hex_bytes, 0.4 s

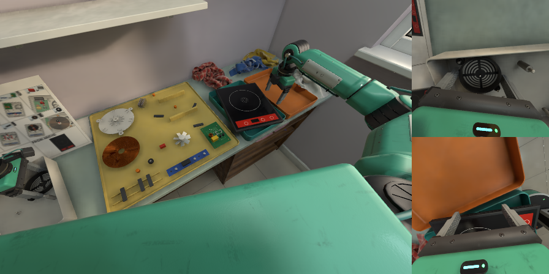R 349 472 575, 0 100 0, 26 0 -96, 100. L -634 533 144, 0 100 0, 48 0 -88, 100. Base. Camera 1358, 0 83 55, 100 0 0

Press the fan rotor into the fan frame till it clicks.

80080080080080080017480A80065A800800800185800800800
